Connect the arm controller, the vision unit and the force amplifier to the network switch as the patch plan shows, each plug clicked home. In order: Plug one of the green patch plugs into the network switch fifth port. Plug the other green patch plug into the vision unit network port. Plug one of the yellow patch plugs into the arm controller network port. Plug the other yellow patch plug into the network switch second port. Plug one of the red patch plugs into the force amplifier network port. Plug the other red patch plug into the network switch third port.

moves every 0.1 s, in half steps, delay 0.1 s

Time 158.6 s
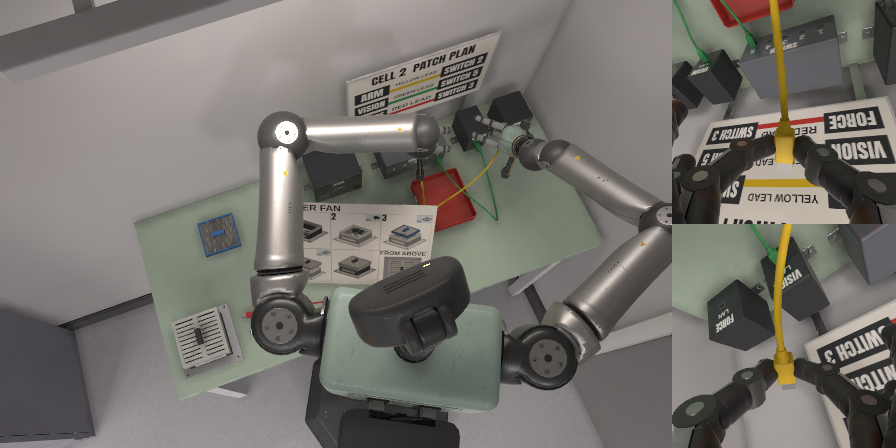C571 R607847434493576565402482511008t500487645i523578645m500513646r477586642e650755333 L544831419506589545400505504008t500514644i523423645m500489646r477422646e471744375

R461494494490476489500 L484598493468490499500i500501501e512562512
R456494491487474490500 L482598492466492498500t500489496m500517492
R450494489485474489500 L480594491467492496500t500490496i500499500m500515493
R447494487483476488500 L478590490467494496500r500499500
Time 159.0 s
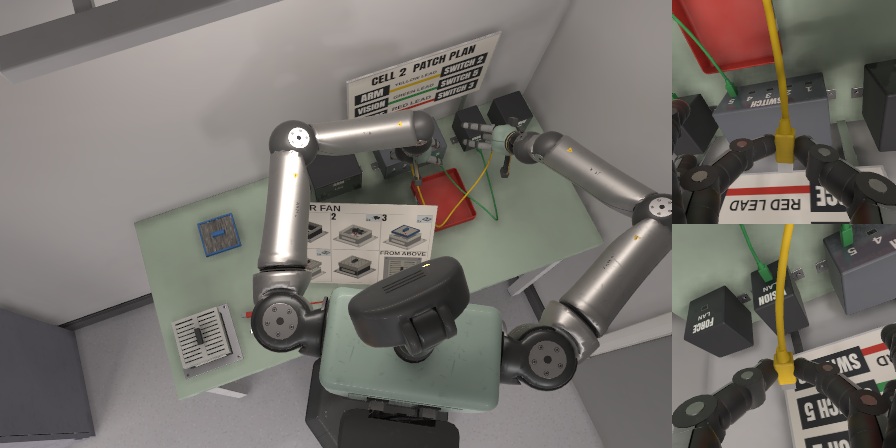C571 R599846433488582556401490493008t500487645i523578645m500513646r477586642e645751337 L541853417503597522400505494009t500515644i523423646m500488646r477424646e473757377

R449494486483480490500 L477578492469496497500
R457494488484484491500 L479560493475498498500
R474494490490490493500 L488532492486498498500
L496508494
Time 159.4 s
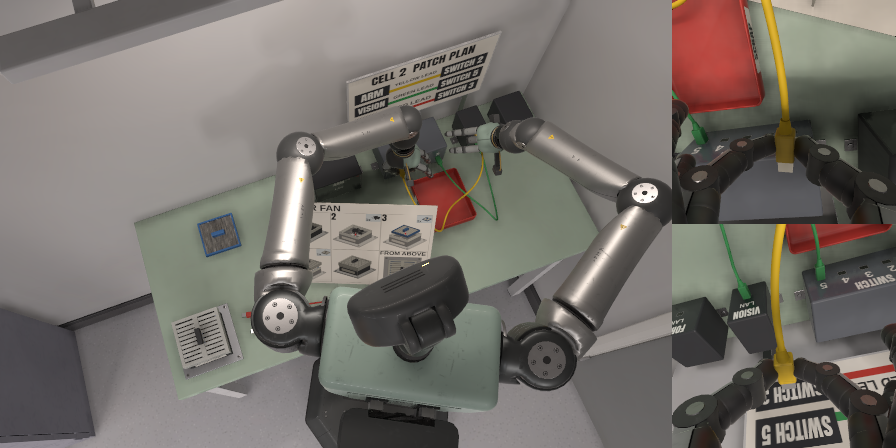C571 R589845430487589544402496479008t500487645i523578645m500513646r477586642e637748343 L536869416505600501401505490009t500515644i523423645m500488646r477422646e475767377

hold
hold
hold
hold
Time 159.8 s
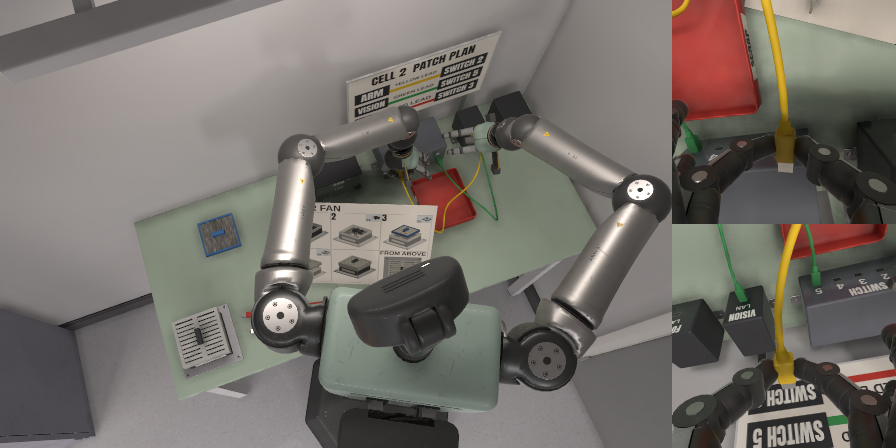C571 R589845430487589544402496479008t500487645i523578645m500513646r477586642e637748343 L537869415505600500401505490009t500515644i523423645m500488646r477422646e475767377

L498498499
L500498500
hold
hold
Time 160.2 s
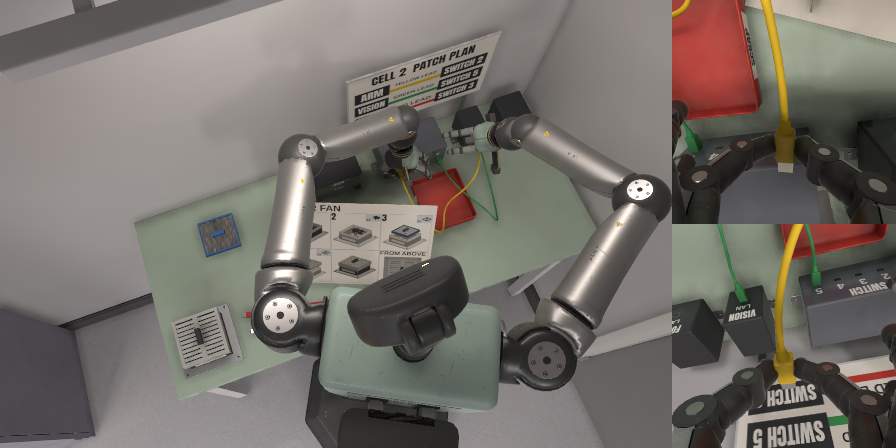C571 R589845430487589544402496479008t500487645i523578645m500513646r477586642e637748343 L537869416505600500401505490009t500515644i523423645m500488646r477422646e476767377

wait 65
Rt500520490m500467480
hold
hold
hold
hold
hold
hold
hold
hold
hold
hold
hold
hold
hold
hold
hold
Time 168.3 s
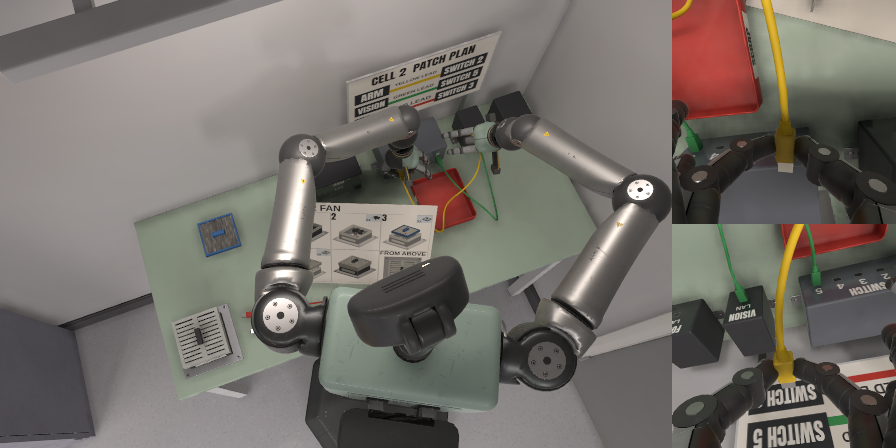C571 R589845430487589544402496479008t500487645i523578645m500513646r477587641e637748343 L537869416505600500401505490009t500515644i523423645m500488646r477422646e476767377

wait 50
Lm500516493
hold
hold
hold
hold
hold
hold
hold
hold
hold
hold
hold
hold
hold
hold
R483506495 L475518491501498498500
R465516491498498499500 L453538483502494496500
R445524486498496499500 L434554477502490496500e437526498
R437528485497496501500 L424556475502490496500
